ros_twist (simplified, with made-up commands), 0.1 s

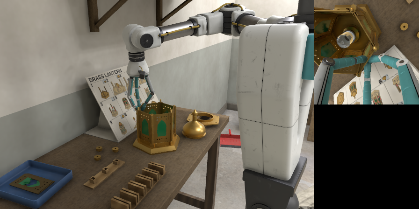R 573 -221 150, 5 -11 -99, 91 41 0, 0, tips 0 -5 199, 4 4 199, -3 4 199. Base. Camera -82 499 511, 59 -74 -33, -79 -62 -1

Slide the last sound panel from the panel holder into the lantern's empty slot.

twist: {linear: {x: 0.000, y: 0.001, z: -0.003}, angular: {x: 0.00, y: 0.00, z: 0.00}}
gripper: {position: 0.028}
thumb: {thumb_x: 0.000, thumb_y: 0.000, thumb_z: 0.000}
index: {index_x: 0.000, index_y: 0.000, index_z: 0.000}
middle: {middle_x: 0.000, middle_y: 0.000, middle_z: 0.000}
cmd_vel: {linear: {x: 0.000, y: 0.000}, angular: {z: 0.00}}
